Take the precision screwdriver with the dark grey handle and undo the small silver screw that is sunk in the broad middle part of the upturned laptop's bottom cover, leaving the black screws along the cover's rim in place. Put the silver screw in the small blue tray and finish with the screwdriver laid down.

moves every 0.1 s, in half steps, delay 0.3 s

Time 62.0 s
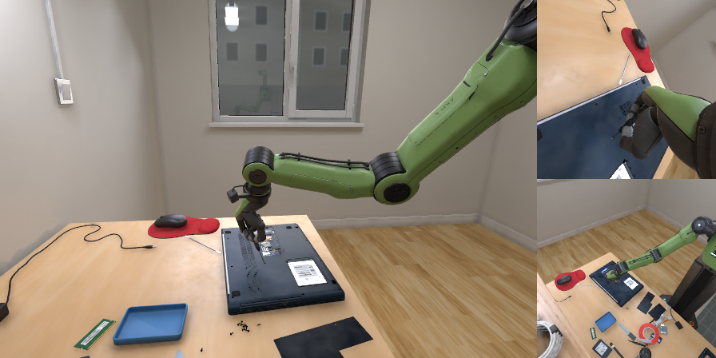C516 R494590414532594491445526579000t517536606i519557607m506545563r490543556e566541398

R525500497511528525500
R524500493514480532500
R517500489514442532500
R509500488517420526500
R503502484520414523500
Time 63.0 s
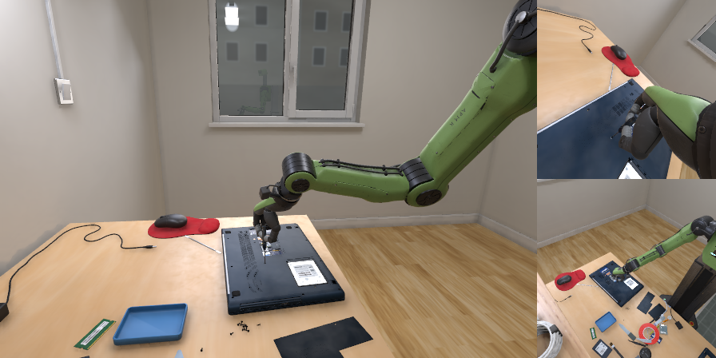C516 R500589414498600494443503582000t517535606i519557607m506545563r490543556e589546407

R494508470540428484500
R480510477530458468500
R467508491515492452500
R464506506494530454500
R471504520482560469500
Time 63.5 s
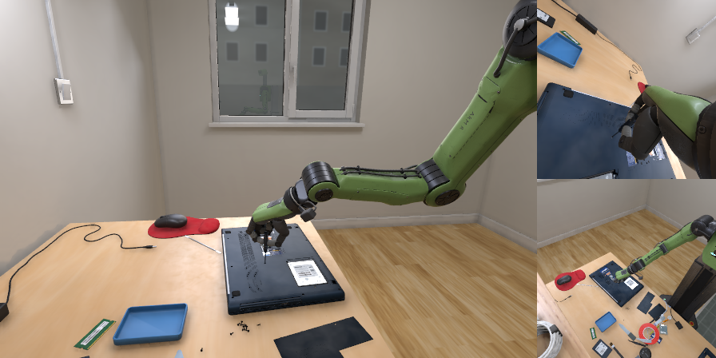C516 R500589409496597522404490526000t517535606i519557607m506545563r490543556e598547408

R485502531479578485500
R495502534481584494500
R501502531486584499500
R507502526490586500500
R513502523494586501500
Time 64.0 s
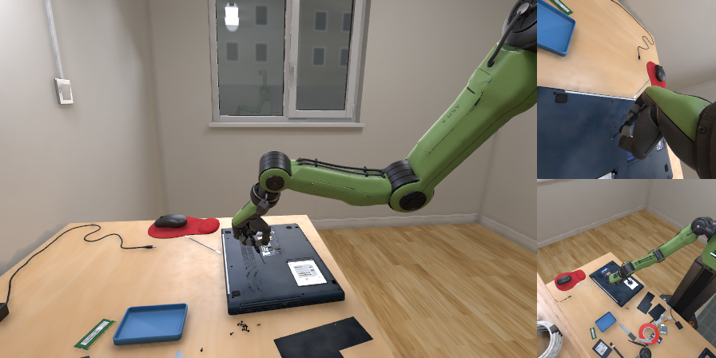C516 R494590411530595511417521552000t517535606i519557607m506545563r490543556e573545398

R516502522498586502500
R519502516503586503500
R521502509507578508500
R522500501510536521500
R524500495513486534500
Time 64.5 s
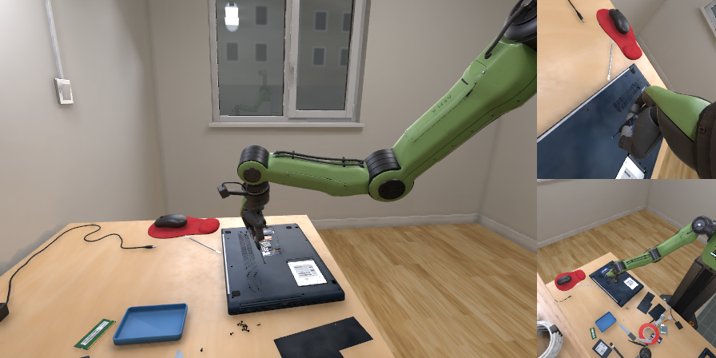C516 R495590416526594479475527593000t517535606i519557606m506545563r490543556e564540398

R521500490515446536500
R513500487516426528500
R505502485518416520500
R501502484523414517500
R502502480526414514500
